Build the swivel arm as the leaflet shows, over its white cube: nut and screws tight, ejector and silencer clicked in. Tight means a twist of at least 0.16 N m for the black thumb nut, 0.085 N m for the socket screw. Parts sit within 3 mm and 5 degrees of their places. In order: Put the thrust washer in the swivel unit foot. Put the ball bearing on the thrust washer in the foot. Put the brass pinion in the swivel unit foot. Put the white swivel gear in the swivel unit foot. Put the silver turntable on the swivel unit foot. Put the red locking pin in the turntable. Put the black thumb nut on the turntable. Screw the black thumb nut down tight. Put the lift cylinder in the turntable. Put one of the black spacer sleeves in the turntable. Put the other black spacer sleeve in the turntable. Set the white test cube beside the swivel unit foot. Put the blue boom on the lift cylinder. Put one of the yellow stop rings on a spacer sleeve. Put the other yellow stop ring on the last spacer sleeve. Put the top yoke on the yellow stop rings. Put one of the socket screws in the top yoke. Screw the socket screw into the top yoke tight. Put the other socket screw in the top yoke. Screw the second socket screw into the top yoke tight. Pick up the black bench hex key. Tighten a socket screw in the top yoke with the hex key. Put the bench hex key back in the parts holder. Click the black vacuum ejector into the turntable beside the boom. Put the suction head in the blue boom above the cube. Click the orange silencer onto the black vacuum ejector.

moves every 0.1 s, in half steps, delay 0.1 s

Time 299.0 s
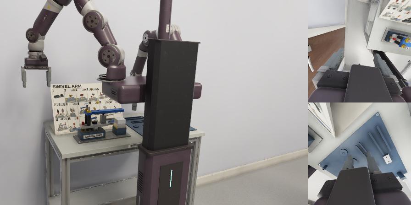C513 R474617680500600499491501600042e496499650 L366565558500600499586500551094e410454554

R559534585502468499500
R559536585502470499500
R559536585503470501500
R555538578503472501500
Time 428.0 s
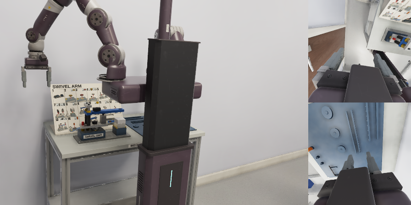C513 R499611699499600499448501585042e513496663 L366565558500600499586500551094e411454554

R571518588
R571518590
R571520590
R566524581
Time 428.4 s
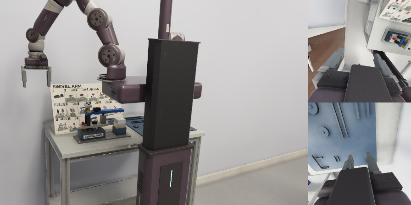C513 R516616721499600499448501585042e525513673 L366565558500600499586500551094e411454554

R556530570
R540528548
R517520519
R503510503
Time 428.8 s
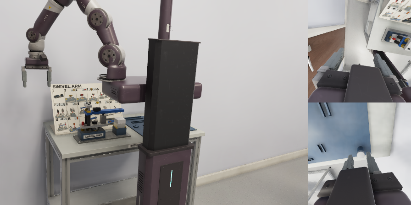C513 R525621734499600499448501585042e530527676 L366564558500600499586500551094e411454554

hold
hold
hold
hold
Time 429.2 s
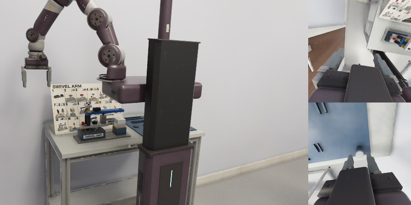C513 R526623735500600500448500585042e530529676 L366565558500600499586500551094e411454554

R502510499
R502520499
R501524497
R501522497
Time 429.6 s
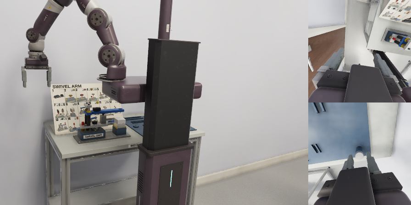C513 R526627735500600499448500585042e530533676 L366565558500600499586500551094e411454554

R501512497
R501504497
hold
R499498498502502499481
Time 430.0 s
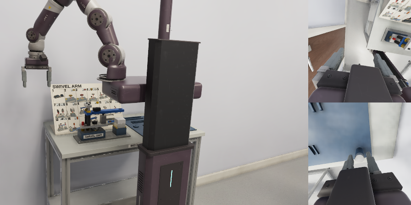C513 R526629735500600500448500585042e531535676 L366565558500600499586500551094e411454554

hold
R501498497500500500500
hold
R502498499500500500495
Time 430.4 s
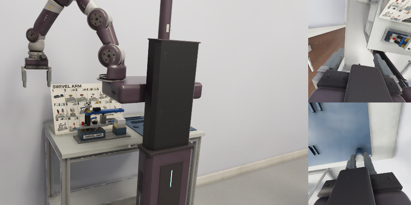C513 R526629735500600500448500586027e530535676 L366565558500600499586500551094e411454554

hold
hold
R499474498
R499448498
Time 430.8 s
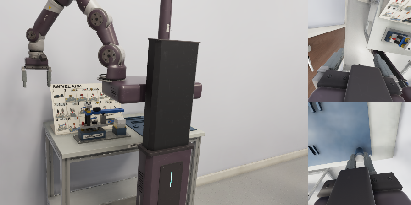C513 R526628735500600500448500586027e530535676 L366565558500600499586500551094e411454554

R501428497
R497422492
R479434465e487404494 Le502500499
R459454432
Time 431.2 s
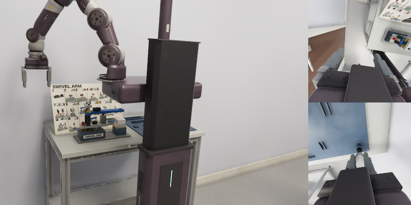C513 R524613732500600501449499586027e529514675 L366565558500600499586501551094e411454554

R448468412
R445472407
R443476408
R443476408
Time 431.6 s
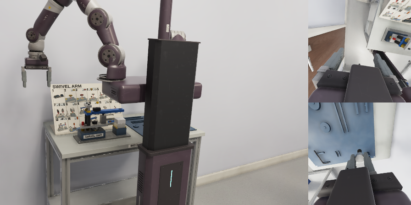C513 R512607713500600501449499586027e522496668 L366565558500600499586500551094e411454554

R445478407
R445478409
R445476409
R445476409
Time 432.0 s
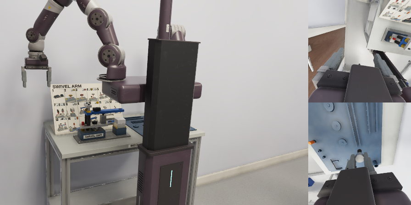C513 R500602693501600501449499586027e513485659 L366565558500600499586500551094e411454554

R445478409
R445478407
R445478409
R445478409
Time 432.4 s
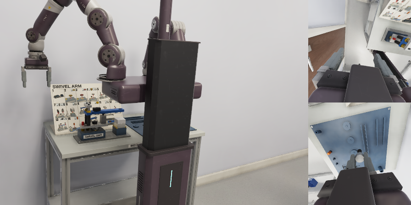C513 R488597674501600501449499586027e505477647 L366565558500600499586500551094e411454554

R445478409
R445478409
R445478409
R445478409496498501500
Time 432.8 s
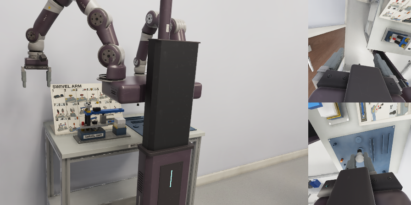C513 R478593656501600501449499586027e499473638 L366565558500600499586500551094e411454554

R446478411
R445476409
R445478409498500501500
R445480409
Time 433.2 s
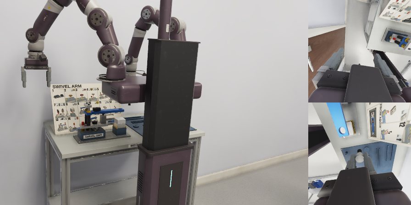C513 R466588637501600501448500585027e493469624 L365565558500600499586500551094e411455554

R453490419
R463500435
R479510463498500501500
R494514487
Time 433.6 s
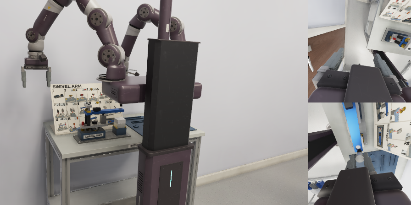C513 R456588621501600501448500585027e487469612 L365565558500600499586500551094e411454554

hold
R503502501
hold
hold
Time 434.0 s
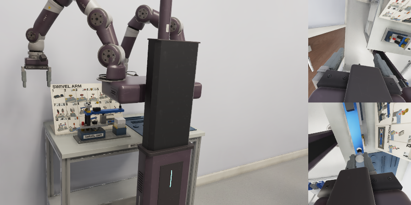C513 R456589621501600500448501585027e486469613 L366565558500600499586500551094e411454554

R501504497
R503508497
R504514499
R504520499
R504522499
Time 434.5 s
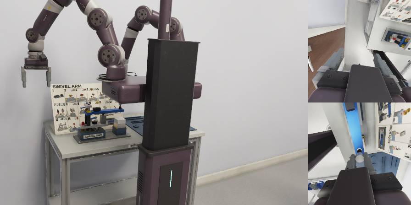C513 R456592620501600500448501585027e484472613 L366565558500600499586500551094e411454554

R504522501
R504520501
R504516501
R503510501
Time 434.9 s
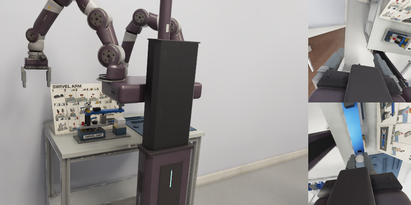C513 R456597620501600500448501585027e482475614 L365565558500600499586500551094e411454554

R502506499
R501502497
R499500496
hold
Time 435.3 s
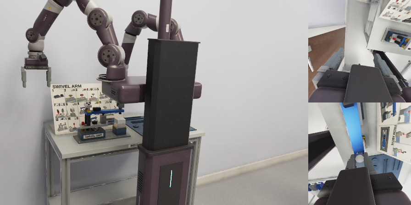C513 R456598620501600500448500585027e481476614 L365565558500600499586500551094e411454554

R502500499
R503504501
R504508501
R504508499
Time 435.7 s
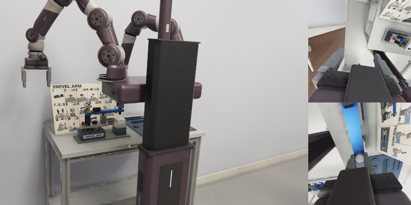C513 R456599620501600500448500585027e480477614 L366565558500600499586500551094e411454554

R502508499
hold
hold
hold
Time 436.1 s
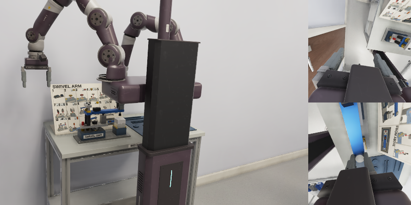C513 R456601620501600500448500585027e480478614 L365565558500600499586500551094e411454554

hold
hold
R504498501
hold
R504498499
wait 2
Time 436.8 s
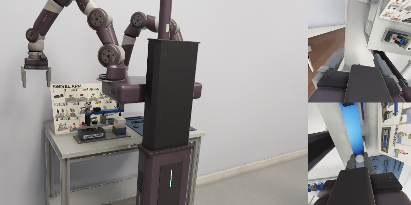C513 R456601620501600500448500585027e480478614 L365565558500600499586500551094e411454554

R502498499500500500514
R502498499500500500509
R502496499
R504482501
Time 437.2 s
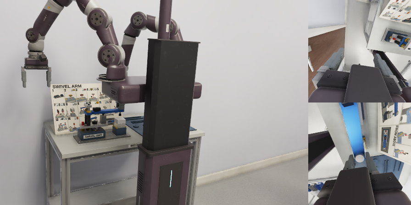C513 R456601620501600500448500585036e480478614 L366565558500600499586500551094e411454554

R509468501
R537474508
R568490519500500500493
R588514527
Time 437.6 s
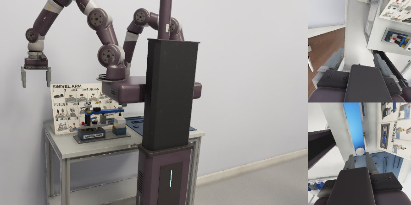C513 R461596622501600500448500585029e484474614 L365565558500600499586500551094e411454554

R596534528
R599544529500500500500e530530543 Le500498500
R596548528e525536553
R596548528e517540568 Le496500501
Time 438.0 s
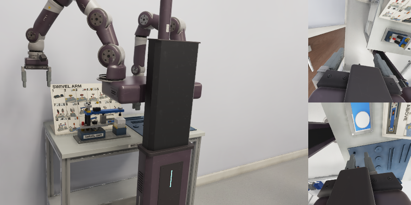C513 R484605629500600500448500585029e490478626 L366565558500600499586500551094e411454554

R596546528e532546574
R597546530
R598548527
R596548528
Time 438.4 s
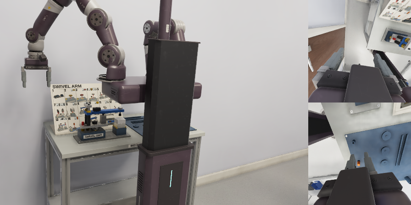C513 R502614635500600499448501585029e496486639 L365565558500600499586500551094e411455554

R594548527
R582550522502502499500
R565548518
R537534508
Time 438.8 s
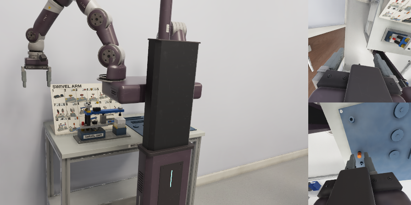C513 R520625641499600499448501586029e515498654 L366565558500600499586500551094e411455554

R513518502
hold
hold
hold
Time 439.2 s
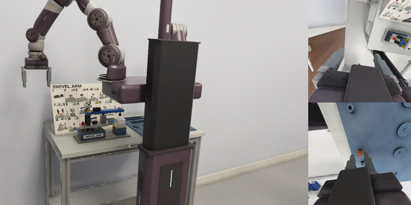C513 R523628641500600500448500586029e520503657 L366565558500600499586500551094e411455554

hold
R501512502
R500524500
R502528499
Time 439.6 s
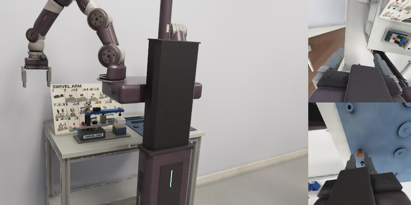C513 R523630642500600500448500586029e519504657 L366565558500600499586500551094e411455554

R502526499
R502516499
hold
hold
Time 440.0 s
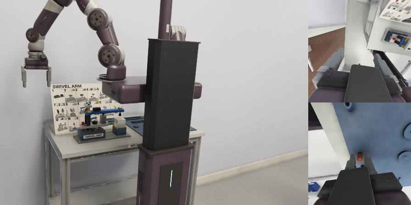C513 R523635642500600500448500586029e519510658 L366565558500600499586500551094e411455554

R502498499502500499478
R502500499
hold
hold
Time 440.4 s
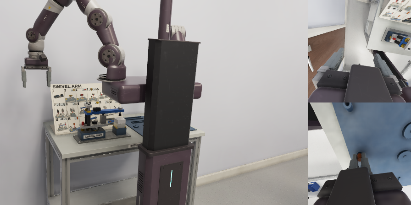C513 R523635642501600500448500586014e519510658 L366565558500600499586500551094e411455554

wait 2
R499472498
R495444498
R472438486
R445442475
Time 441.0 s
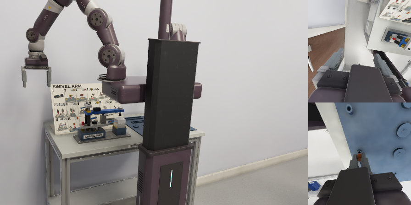C513 R521627641501600501449500586014e518504657 L366565558500600499586500551094e411455554

R423444467
R415446464
R414448464
R414446466497500503500
